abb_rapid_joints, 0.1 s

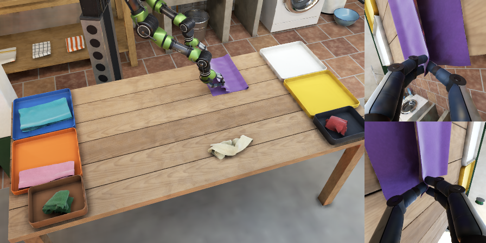R joints 11 19 52 4 -66 -38, 650 -265 62, 66 31 -69, 62 29 72, 0, tips 0 -5 146, 12 7 147, -12 7 148. L joints -31 6 70 -3 -70 27, 540 1 60, 72 -6 -69, -68 6 -73, 0, tips 0 8 146, 12 -4 147, -12 -5 147. Torso joints 810. Base. Camera 588 -1778 1393, -7 67 -74, 99 10 0
T_ROB_R: MoveAbsJ [11.1,19.4,52.3,4.1,-66.4,-37.9], vmax, fine, tool0;
T_ROB_R: g_MoveTo 0.0;
T_ROB_R: Set_thumb [0.0,-4.7,146.0];
T_ROB_R: Set_index [11.5,7.1,147.2];
T_ROB_R: Set_middle [-11.5,6.6,147.5];
T_ROB_L: MoveAbsJ [-31.3,6.5,69.7,-3.2,-70.1,27.2], vmax, fine, tool0;
T_ROB_L: g_MoveTo 0.0;
T_ROB_L: Set_thumb [0.0,7.7,145.8];
T_ROB_L: Set_index [11.5,-4.0,147.3];
T_ROB_L: Set_middle [-11.5,-5.3,146.9];
Set_torso [810.5];
Set_base [0.0,0.0,0.0];

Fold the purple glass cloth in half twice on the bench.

T_ROB_R: MoveAbsJ [12.2,18.8,50.8,3.2,-66.0,-38.7], vmax, fine, tool0;
T_ROB_R: Set_thumb [0.0,4.5,142.0];
T_ROB_R: Set_index [11.5,-1.1,144.0];
T_ROB_R: Set_middle [-11.5,-1.6,144.1];
T_ROB_L: MoveAbsJ [-32.9,6.5,67.4,-2.4,-69.6,28.7], vmax, fine, tool0;
T_ROB_L: Set_thumb [0.0,3.4,144.4];
T_ROB_L: Set_index [11.5,0.5,145.1];
T_ROB_L: Set_middle [-11.5,-2.0,145.6];
